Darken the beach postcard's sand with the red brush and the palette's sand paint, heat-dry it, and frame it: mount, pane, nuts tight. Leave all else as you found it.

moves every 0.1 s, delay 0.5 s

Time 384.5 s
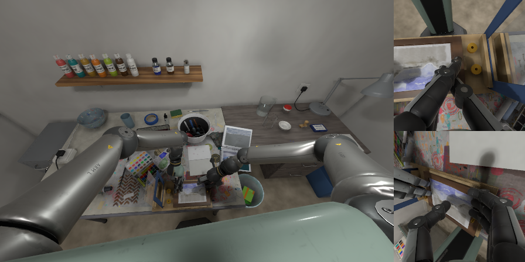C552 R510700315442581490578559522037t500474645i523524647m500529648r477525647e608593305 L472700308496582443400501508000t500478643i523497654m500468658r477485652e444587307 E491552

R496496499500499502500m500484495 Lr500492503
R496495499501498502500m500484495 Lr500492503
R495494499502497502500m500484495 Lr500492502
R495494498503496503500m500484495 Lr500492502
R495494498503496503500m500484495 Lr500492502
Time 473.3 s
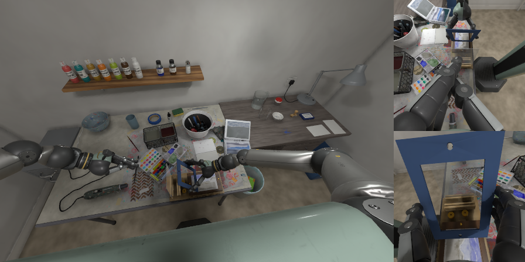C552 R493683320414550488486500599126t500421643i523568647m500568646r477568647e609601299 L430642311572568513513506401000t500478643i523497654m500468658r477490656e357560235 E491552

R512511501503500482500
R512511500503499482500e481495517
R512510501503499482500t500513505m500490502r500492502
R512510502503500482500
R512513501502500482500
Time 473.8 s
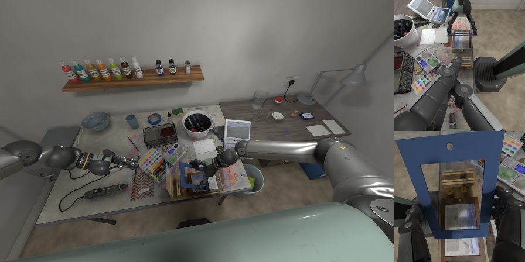C552 R502688322439579491485500599126t500421643i523568647m500568646r477568647e607594305 L430642311572568513513506401000t500478643i523497654m500468658r477490656e357560235 E491552

R511516501502500482500
R509520501503500482500
R507522501503500483500
R505520500502500487500
R504515500502500490500e473505505
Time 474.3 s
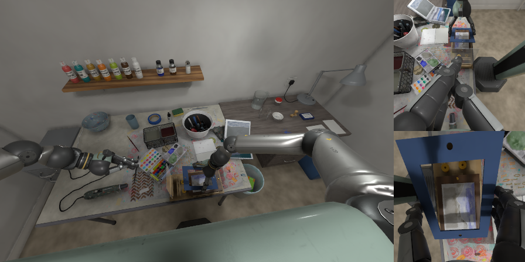C552 R509695323468595495485500599126t500421643i523568647m500568646r477568647e596594313 L430642311572568513513506401000t500478643i523497654m500468658r477490656e357560235 E491552

R503508499
hold
R502500499500500499500
hold
hold
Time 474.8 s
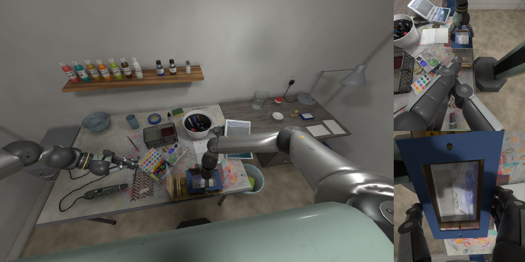C552 R514706323496600499485500599126t500421643i523568647m500567646r477568647e580598317 L430642311572568513513506401000t500478643i523497654m500468658r477490656e358560234 E491552

R501502500
R501504500
R501505499500501500500
R501504499
hold
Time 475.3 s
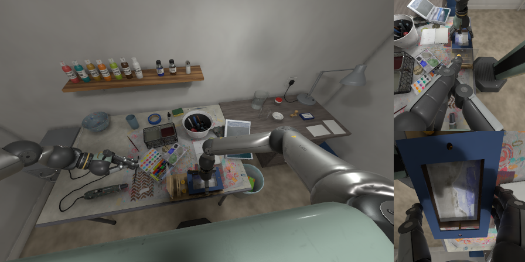C552 R514708324500600500485500599126t500421643i523568647m500567646r477568647e578598317 L430642311572568513513506401000t500478643i523497654m500468658r477490656e357560235 E491552

hold
hold
R501500499
hold
R501501498
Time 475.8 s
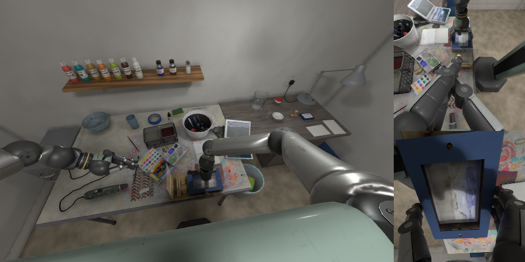C552 R514710324500600500486500599126t500421643i523568647m500567646r477568647e577599317 L430642311572568513513506401000t500478643i523497654m500468658r477490656e358560235 E491552

R501502498
R501503499
R501503499
R501503499500500501500
R501502499
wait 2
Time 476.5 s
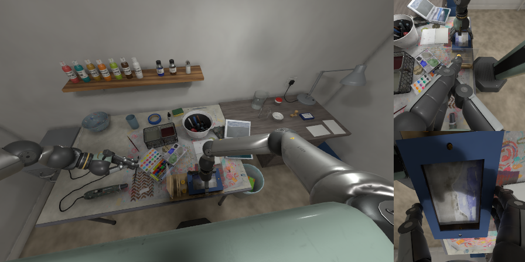C552 R514711323500600500486500599126t500421643i523568647m500567646r477568647e577600316 L430642311572568513513506401000t500478643i523497654m500468658r477490656e358560235 E491552

R501502500
R501504500
R500505499
R500505500t500509504i500495501m500493502r500494502
Rt500503502i500498501m500498501r500498501
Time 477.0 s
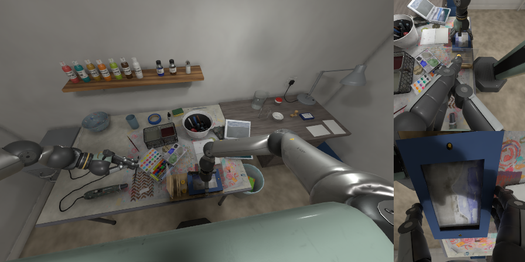C552 R514712323500600500486500599126t500421643i523568647m500567646r477568647e577600316 L430642311572568513513506401000t500478643i523497654m500468658r477490656e358560235 E491552

Rt500500501i500501500m500501500r500501500
Rt500501500
Rt500500499i500501500m500501500r500501500
Rt500499499i500501500m500501500r500502500
Rt500497498i500503500m500503500r500503500
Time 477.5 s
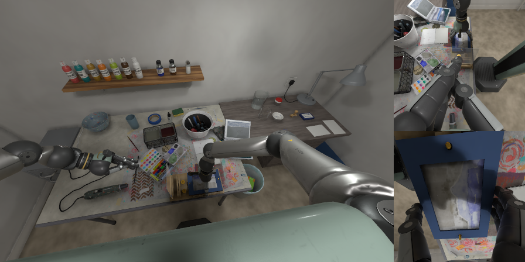C552 R514715324500600500486500599126t500420643i523568647m500568646r477568647e576602315 L430642311572568513513506401000t500478643i523497654m500468658r477490656e358560235 E491552

Rt500495497i500508498m500508499r500508498
Rt500494495i500511495m500512495r500511495
Rt500493495i500512494m500512494r500512494
Rt500496497i500509495
Rt500498499i500505497
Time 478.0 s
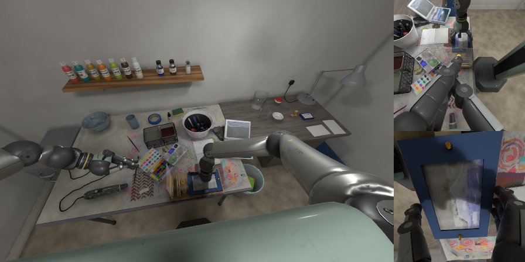C552 R514715324500600500486500599126t500419642i523570647m500570646r477570647e576601315 L430642311572568513513506401000t500478643i523497654m500468658r477490656e358560235 E491552

Rt500501501
hold
hold
hold
hold
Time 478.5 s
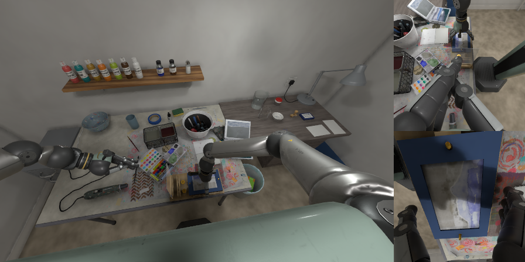C552 R514715324500600500486500599126t500412637i523585641m500585640r477585641e576601315 L430642311572568513513506401000t500478643i523497654m500468658r477490656e358560235 E491552

hold
R501493499
R501486499r500501499
R500479498500500503500t500498498i500503498m500503498r500503498
R498475497499500506500t500500499i500501499m500501499r500500499
R497474495498500511500t500496497i500503497m500504497r500503497e526487501
R494475495498499515500t500494496i500505496m500505496r500505496
R493482496497499517500
R493489497497500518500
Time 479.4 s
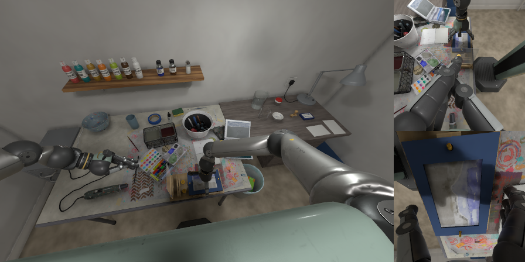C552 R514711324499600500486500599126t500413638i523585640m500585640r477585640e579599316 L430642311572568513513506401000t500478643i523497654m500468658r477490656e358560235 E491552

R493493498497500518500
R493494498497500518500
R493494498498500518500
R493494498498501518500
R493494498497501518500
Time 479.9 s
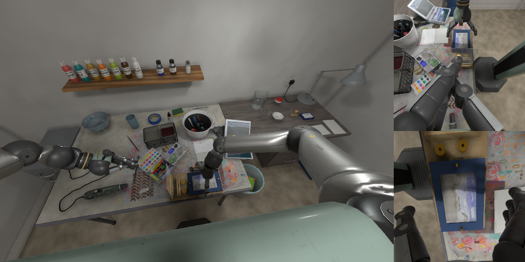C552 R510699322475597496485500599126t500408634i523590636m500591636r477590636e595595313 L430642311572568513513506401000t500478643i523497654m500468658r477490656e357560234 E491552

R493494499497500518500e510503489
R492495498498500518500e507505490
R490496498498500518500
R489498497498500517500
R487498497498500517500
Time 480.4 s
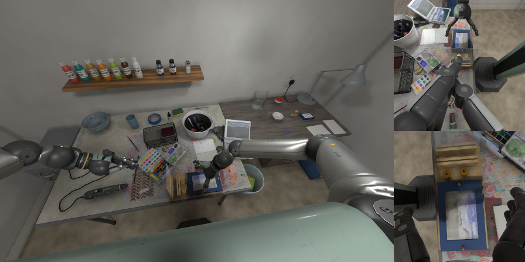C552 R505696321448585492485500599126t500407634i523591635m500591635r477591635e605596306 L430642311572568513513506401000t500478643i523497654m500468658r477490656e357560234 E491552

R484499497497501518500
R483500497497501518500
R482502497498500517500
R480503497498500517500
R478504496498500518500
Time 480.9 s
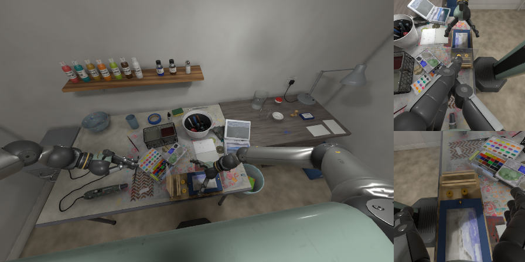C552 R498693320422561488485500599126t500407634i523591635m500591635r477591635e607601299 L430642311572568513513506401000t500478643i523497654m500468658r477490656e357560235 E491552

R477504496498501517500
R477504495498501517500
R478504496498500517500
R481504496498500514500
R485502497498500511500
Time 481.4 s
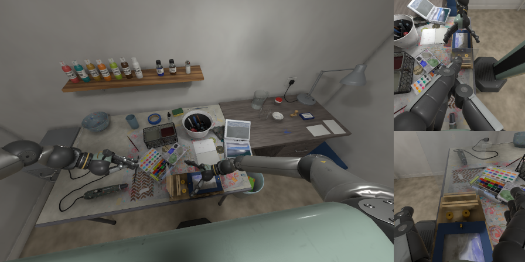C552 R489693319407535486485500599126t500407634i523591635m500591635r477591635e600611296 L430642311572568513513506401000t500478643i523497654m500468658r477490656e357560235 E491552

R493501498
hold
hold
hold
R497499499500501500500
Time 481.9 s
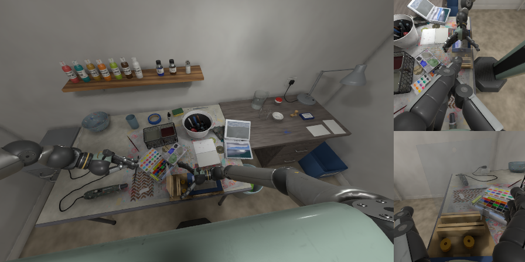C552 R477695317401505485485500599126t500407634i523591635m500591635r477591635e581623291 L430642311572568513513506401000t500478643i523497654m500468658r477490656e357560235 E491552

R491499498500502500500
R486499497500502500500
R485500497500502500500
R487499497
R490499498
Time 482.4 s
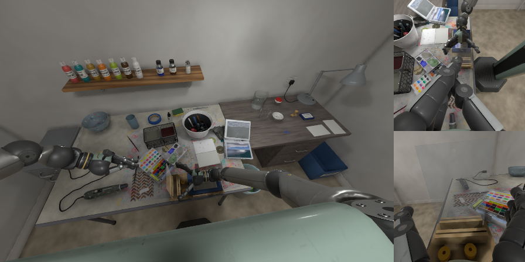C552 R475696317401500485485500599126t500407634i523591635m500591635r477591635e577625290 L430642311572568513513506401000t500478643i523497654m500468658r477490656e357560235 E491552

R493499499
R495499499
R497499499
hold
hold
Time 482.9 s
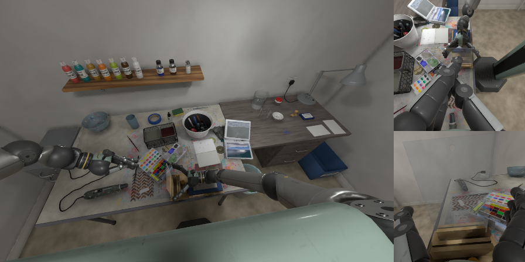C552 R468696316401500488488500599126t500407634i523591635m500591635r477591635e573627288 L430642311572568513513506401000t500478643i523497654m500468658r477490656e358560235 E491552

Rt500503502i500498501m500499501r500498501
Rt500507505i500495504m500495504r500495504
Rt500510507i500491506m500492506r500491506
Rt500511507i500489507m500489507r500489507
Rt500512507i500488507m500489507r500489507
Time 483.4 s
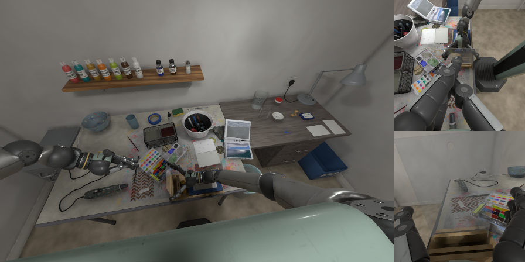C552 R465696316401500488488500599126t500407634i523591635m500591635r477591636e572627288 L430642311572568513513506401000t500478643i523497654m500468658r477490656e358560235 E491552

Rt500512506i500489506m500488506r500489506
Rt500510504i500490504m500489504r500490504
Rt500496498i500491502m500490502r500489502
Rt500494498i500498501m500498501r500498501
Rt500502501i500498501m500498501r500499501
Rt500510504i500496502m500495502r500496502
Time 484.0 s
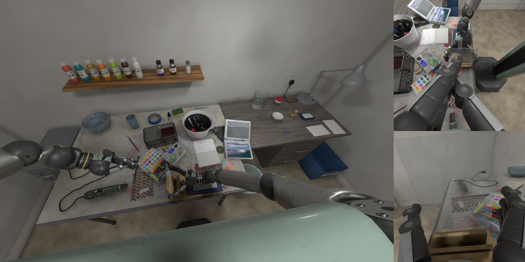C552 R465696316401500488488500599126t500421643i523576645m500577644r477577645e572627288 L430642311572568513513506401000t500478643i523497654m500468658r477490656e358560235 E491552

Rt500517506i500490502m500489502r500490502
Ri500490502r500490502
Rt500515506i500490502m500489502r500490502
Rm500490502
Rm500491502
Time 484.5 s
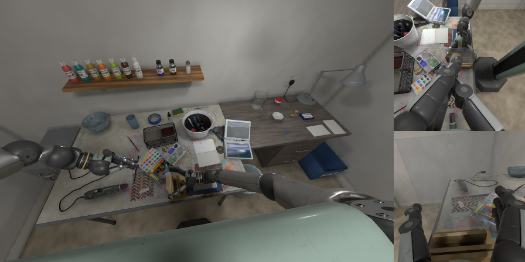C552 R465696316401500488488500599126t500421643i523571647m500571647r477571647e572627288 L430642311572568513513506401000t500478643i523497654m500468658r477490656e358560235 E491552

R501499498500501500500r500492501
hold
hold
hold
R499499499t500508503i500496501m500496501r500496501
R498499499t500506503i500499500m500498501r500498501
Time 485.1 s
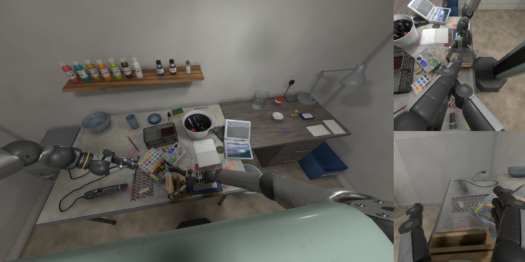C552 R465696316401500488488500599126t500421643i523568647m500568646r477569647e572627288 L430642311572568513513506401000t500478643i523497654m500468658r477490656e358560235 E491552

Rt500511505i500497501m500495502r500495502
R499499499t500517506i500493502m500492502r500491502
R499499499t500519506i500491502m500490502r500490502
Rt500518506
hold
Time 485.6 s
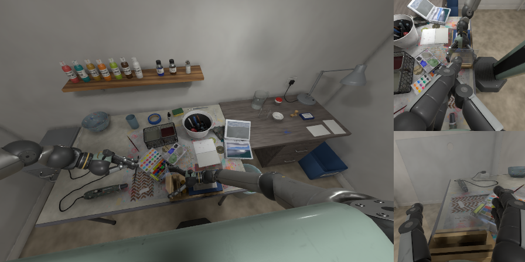C552 R465696315401500488488500599126t500420643i523569647m500569646r477570646e571627288 L430642311572568513513506401000t500478643i523497654m500468658r477490656e357560235 E491552

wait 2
Rt500509503i500496501m500495501r500495501
Rt500501500i500500501m500500501r500500501
Rt500499500i500501500m500501500r500501500
hold
Rt500499500i500501500m500501500r500501500
hold
Rt500497498i500505500m500505500r500505500
Rt500494496i500509497m500509497r500509497
Rt500492494i500510495m500510495r500510495
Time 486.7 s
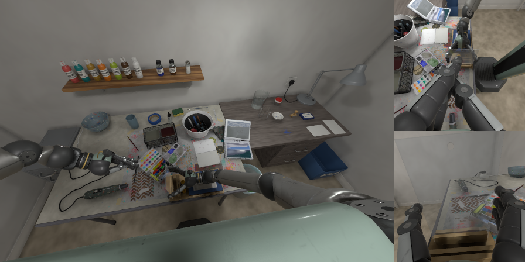C552 R465696315401500488488500599126t500419642i523571646m500571646r477571646e571627288 L430642311572568513513506401000t500478643i523497654m500468658r477490656e357560235 E491552

Rt500496497
Rt500500499
Rt500502501
hold
Rt500501501
hold
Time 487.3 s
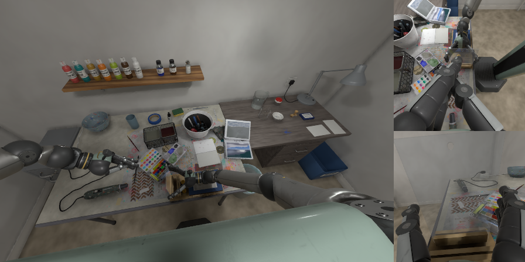C552 R464696315401500489489500599126t500414639i523579644m500579644r477579643e571627288 L430642311572568513513506401000t500478643i523497654m500468658r477490656e358560235 E491552

hold
hold
hold
hold
R500499499
R499499499
